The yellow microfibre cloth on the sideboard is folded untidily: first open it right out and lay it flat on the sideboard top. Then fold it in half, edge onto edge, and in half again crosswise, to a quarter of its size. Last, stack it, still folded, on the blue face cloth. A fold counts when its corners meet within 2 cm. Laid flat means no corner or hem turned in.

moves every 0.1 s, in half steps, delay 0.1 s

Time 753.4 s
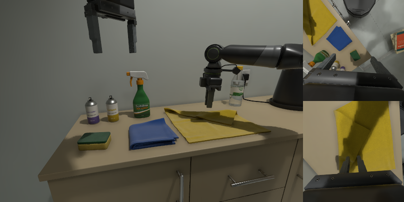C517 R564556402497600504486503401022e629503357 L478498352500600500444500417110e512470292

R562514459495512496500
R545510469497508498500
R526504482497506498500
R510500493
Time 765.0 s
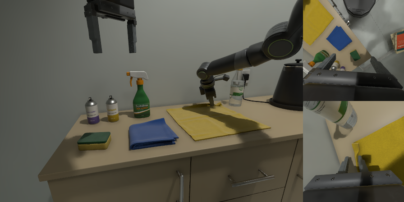C517 R584568453534585539490545411028e606493375 L478498352500600500444500417110e512470292

R531494518514498498500
R527488517511498498500
R512476504499500504500
R497466488486502509500
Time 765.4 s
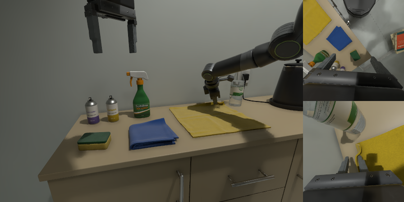C517 R589565456534583544491550414028e611494375 L478498352500600500444500417110e512470292

R482460470477500515500
R475462457471500516500
R472470450470502518500
R469476450473502517500
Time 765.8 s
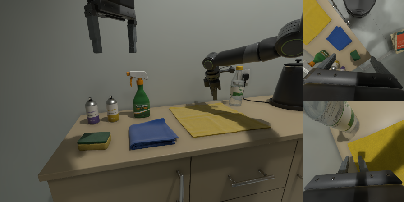C517 R584558448523593527486531406028e617491377 L478498352500600500444500417110e512470292

R476482458478500514500
R485488469484500508500
R493492482492500504500
R498496493496500502500
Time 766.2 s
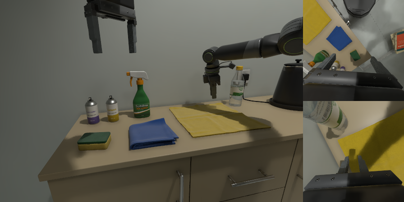C517 R581555442517597515484518403028e619490378 L478498352500600500444500417110e512470292

hold
R500496497
R498494496500500500497
R485488497500498503500
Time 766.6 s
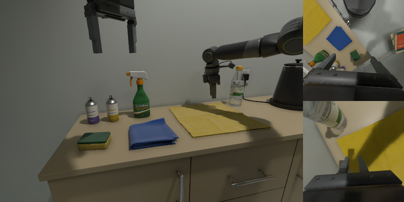C517 R580555442516598514484517403028e619490378 L478498352500600500444500417110e512470292

R469480495498494506500
R450468493495492511500
R433460493494488515500
R425456495494486515500
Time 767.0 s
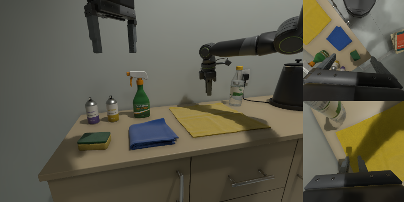C517 R570549442508599512490513401025e615489380 L478498352500600500444500417110e512470292

R420456494493486517500
R419458493493486517500
R419462493493486517500
R418464494493486517500
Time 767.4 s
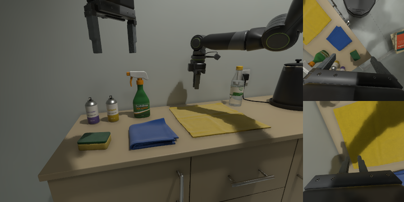C517 R552541441495600507499507400025e606485383 L478498352500600500444500417110e512470292

R416464496493486517500
R420468494494486515500
R428472494493488512500
R446478496495490511500
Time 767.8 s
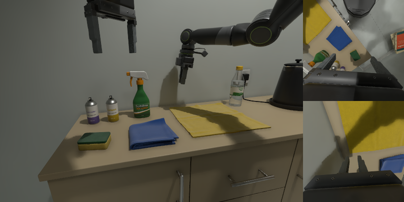C517 R534534440483599500509501400025e593480386 L478498352500600500444500417110e512470292

R464484496497494508500
R484492495499498504500
hold
hold
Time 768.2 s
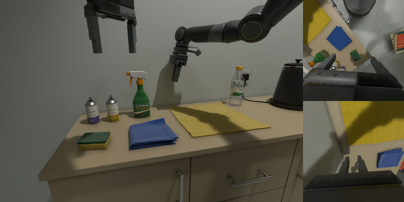C517 R529533440479598498512500401025e590478386 L478498352500600500444500417110e512470292

R502496497
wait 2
R501500496 L501502496
R501512496e489508502 L502514497e494508501
R502528497e490526503 L502530497e493526502
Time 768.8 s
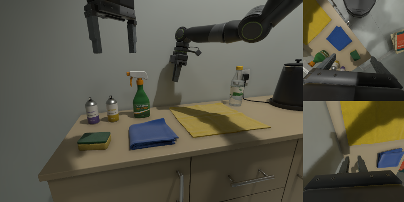C517 R529533440479598498512500401025e590480386 L478499352500600500444500417110e512471292

R502542497e490538503 L501542496e494536501
R500550497e487538501 L500550497e496540499
R501546496e487536501 L501548496e496538499
R501536496e492534501 L501540496e496534502
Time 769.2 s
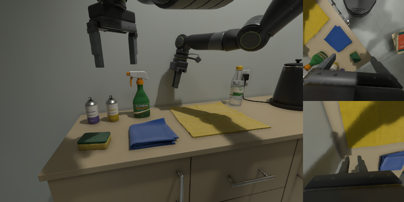C517 R529544440480598498512500401025e589489386 L478509352500600499444500417110e512481292

R502534497e492534501 L502536497e494532501
R502538497e490534503 L502538497e494534501
R502538497e490534503 L502538497e494534501
R501534496e490534503 L501536496e493534502
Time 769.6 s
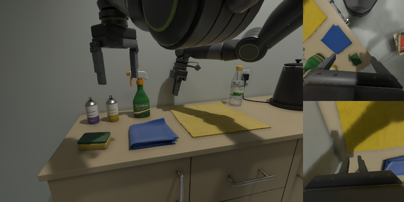C517 R529553440479598498512500401025e589498386 L478518352500600500444500417110e512490292

R501526496e493534502 L501526496e492530504
Re495518504 L501510496e492514504
hold
hold
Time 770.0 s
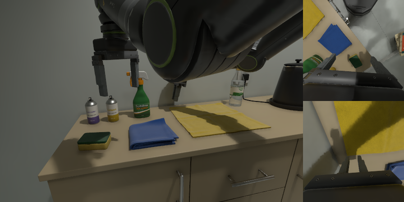C517 R529557440479598498512500401025e590503387 L478523352500600500444500417110e512495292

hold
R501500496
R500500497500500500503
R498508499500498500500
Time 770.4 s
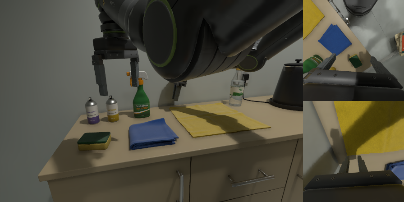C517 R529558440479598498512500401025e590503386 L478523352500600500444500417110e512495292

R497520500
R495532504500498500500
R492540507
R495536504500498503500
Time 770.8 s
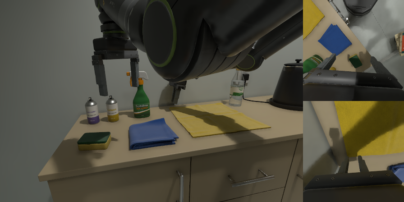C517 R528564442480598497513500401028e584501386 L478523352500600500444500417110e512495292

R498528499500498507500
R502520497500500510500
R504514498500500510500
R502508497
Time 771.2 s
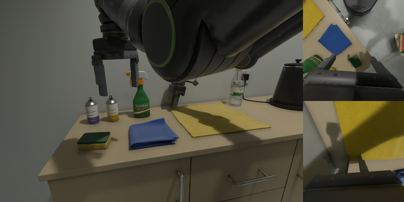C517 R527570442474597496514500401028e584501386 L478523352500600500444500417110e512495292

hold
hold
R502502494
R502502494500500500497
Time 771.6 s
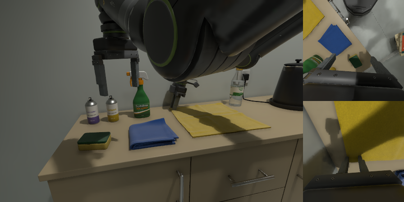C517 R527571443473596496514500401028e584501386 L478523352500600500444500417110e512495292

hold
hold
hold
R502502494500500500497
hold
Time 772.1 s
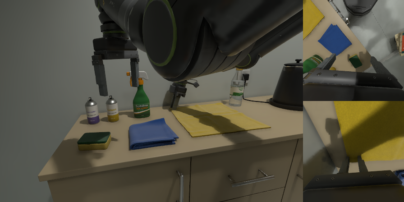C517 R527571443473596496514500401023e584501386 L478523352500600500444500417110e512495292

R503502492500500500497
hold
R503502492500500500497
hold
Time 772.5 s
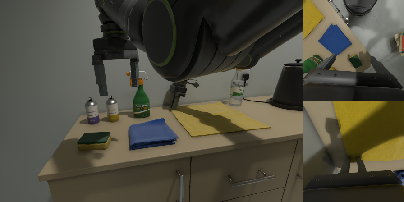C517 R527571443472596496514500401017e584501386 L478523352500600500444500417110e512495292

R502502494500502500497
hold
R505502494498500499497
hold
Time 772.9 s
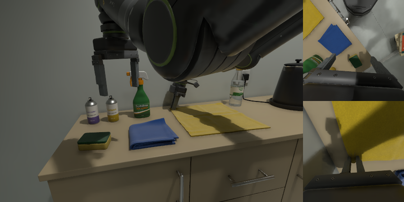C517 R527571443472596496514500401012e584501386 L478523352500600500444500417110e512495292

R502502494501500498497
hold
R503502492500500500497
hold
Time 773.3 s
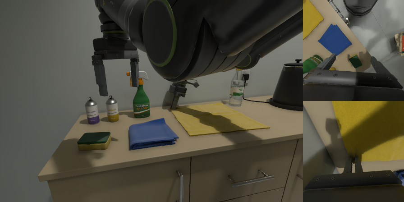C517 R527571443472596496514500401004e584501386 L478523352500600500444500417110e512495292

hold
hold
hold
R504502495500500500507
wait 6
R503500492
hold
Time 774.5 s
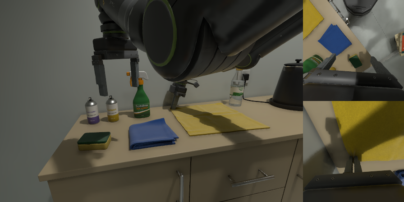C517 R527571443472596496514501401004e584501386 L478523352500600500444500417110e512495292

hold
hold
R505484484502500497500
R507468470508502496500
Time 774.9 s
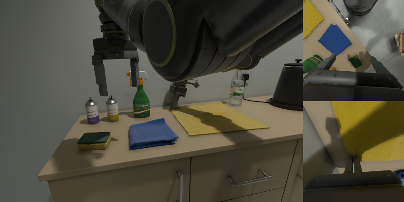C517 R527570442473596497514501401004e586503386 L478523352500600500444500417110e512495292

R507452456514502495500
R508442444516500495500
R508440431518500493500
R509444420520502493500
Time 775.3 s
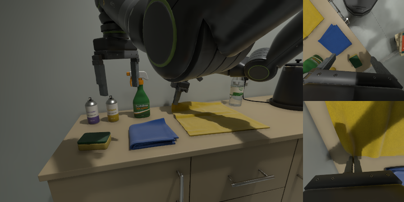C517 R529558431477597509514513402004e598514379 L479523352500600500444500417110e512495292

R510452411520502493500 L500500497
R511464407520502493500
R512482402521502491500
R513500401523502492500
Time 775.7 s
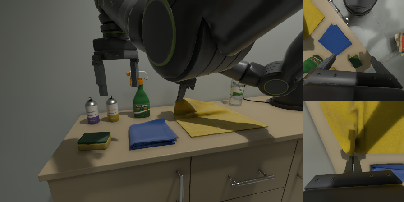C517 R531551411482595525514528405004e601525364 L478523352500600500444500417110e512495292

R512518402523502492500
R511534407521502491500
R510540411521502491500
R511540417520502493500
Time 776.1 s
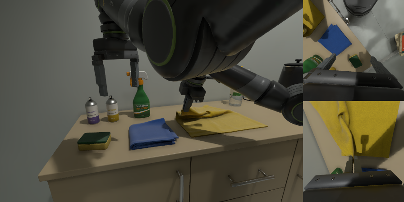C517 R534558391488590541515542411004e598536333 L478523352500600500444500417110e512494292

R509532433516502495500
R505522452512502497500
R504512474507500498500
R503504490
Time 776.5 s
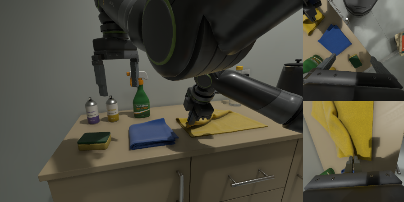C517 R535563380491587549515550415004e597537311 L478523352500600500444500417110e512494292

hold
hold
hold
hold
hold
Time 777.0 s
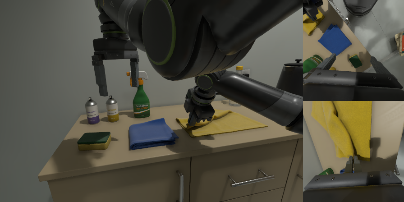C517 R535563380491587549515550415004e597537311 L478523352500600500444500417110e512494292

hold
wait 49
R499508492502500501500
R497516488
R498516486503500500500
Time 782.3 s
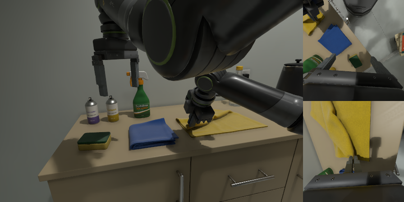C517 R535565379491586549515550415004e597537309 L478523352500600500444500417110e512494292

R498514489503500500500
R499508492
hold
hold
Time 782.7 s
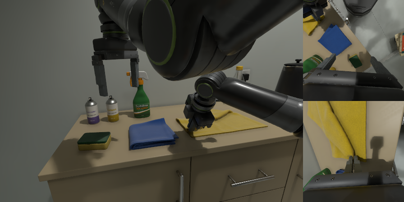C517 R534567378491586550515551415004e596537307 L478523352500600500444500417110e512494292

hold
R501498498502500501524
hold
hold
hold
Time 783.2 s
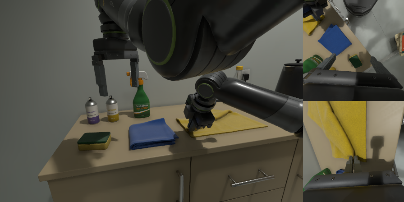C517 R534567378491586551515552416008e597537307 L478523352500600500444500417110e512494292

hold
hold
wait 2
R501496496498500499500
R500490493491500499500
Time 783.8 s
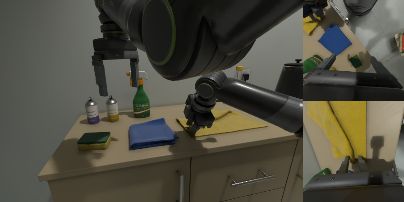C517 R534567378491586551515551416028e597537307 L478523352500600500444500417110e512494292

R501482491485500497500
R504472488482498497500
R511462495481494496500
R522456521482490494500
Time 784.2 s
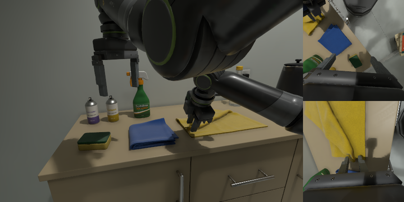C517 R535563376492591540517541411028e595537314 L478523352500600500444500417110e512494292

R532458548485486494500
R541468567486486495500
R543478576486486495500
R545484577488486493500
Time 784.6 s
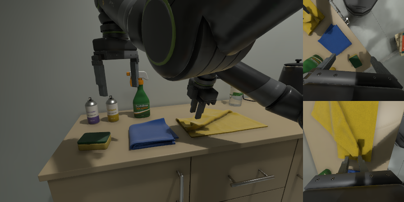C517 R542555388493595529528530409028e605535343 L478523352500600500444500417110e512494292

R546488576486486495500
R545492575486486495500
R546498576486486495500
R546506576486486495500
